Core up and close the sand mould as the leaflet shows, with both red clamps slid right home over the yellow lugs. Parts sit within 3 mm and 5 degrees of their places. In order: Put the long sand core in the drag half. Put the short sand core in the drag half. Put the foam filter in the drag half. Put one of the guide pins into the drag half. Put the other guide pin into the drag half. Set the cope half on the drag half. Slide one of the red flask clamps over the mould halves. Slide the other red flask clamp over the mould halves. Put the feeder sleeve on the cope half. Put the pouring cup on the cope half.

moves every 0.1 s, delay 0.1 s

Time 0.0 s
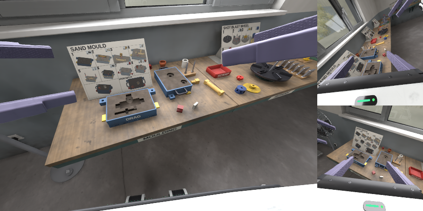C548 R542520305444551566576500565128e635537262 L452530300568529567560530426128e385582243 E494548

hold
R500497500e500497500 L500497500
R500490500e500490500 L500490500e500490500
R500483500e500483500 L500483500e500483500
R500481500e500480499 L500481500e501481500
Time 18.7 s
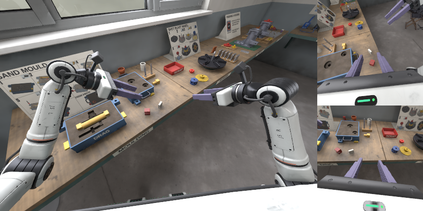C548 R552589347463564567588501548060e604597255 L478584344566564538550500413054e409588265 E494548

B500500420
B500500422
B500500424
L499499500 B500500426
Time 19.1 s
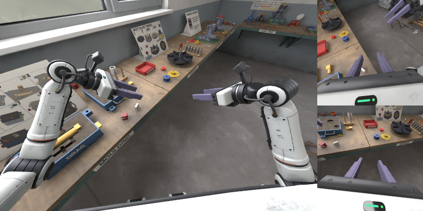C548 R552589347463564567588501548060e604597255 L478584344566564538550500413054e409588266 E494548

B500500430
B500500436
B500500443
B500500450
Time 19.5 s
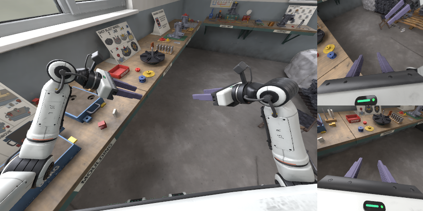C548 R552589347463564567588501548060e604597255 L478583344566565538550500413054e409588266 E494548

L499500500 B500500458
R499500500 B500500467
B500500476
B500500486
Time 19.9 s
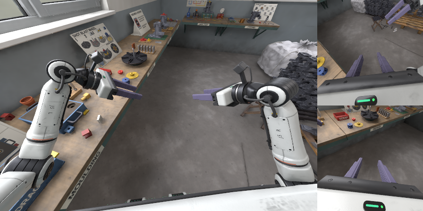C548 R552589347463564567588501548060e604597255 L478583344566565538550500413054e409588266 E494548

R499500501 L499500500 B501500495
B505500499
L499501500 B513500500
B522500500
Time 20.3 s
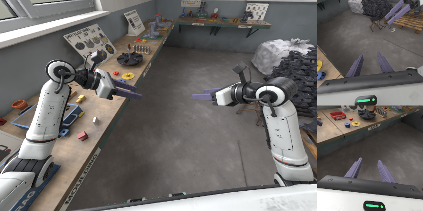C548 R551588348463564567588501548060e604597256 L478583344566564538550500413054e409588266 E494548

R500501501 B531500500
L500500501 B539500500
B546500500
B552500500
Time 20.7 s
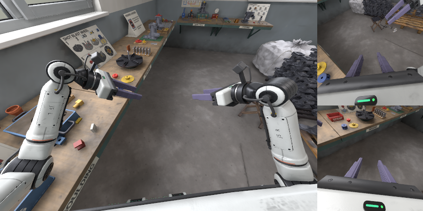C548 R551588348463564567588501548060e604597256 L477584344566564538550500414054e409588266 E494548

B558500500
B562500500
B565500499
B568500499
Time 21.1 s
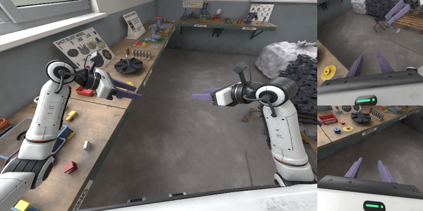C548 R551588347463564567588501548060e604597256 L478584344566564538550500413054e409588265 E494548

B569500500
B569500500
B567500500
B565500500
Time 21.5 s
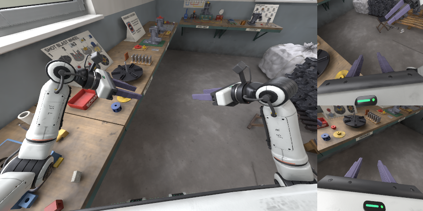C548 R551588347463564567588501548060e604597256 L478584344566564538550500413054e409588265 E494548

B561500500
B557500500
B552500500
B545500500
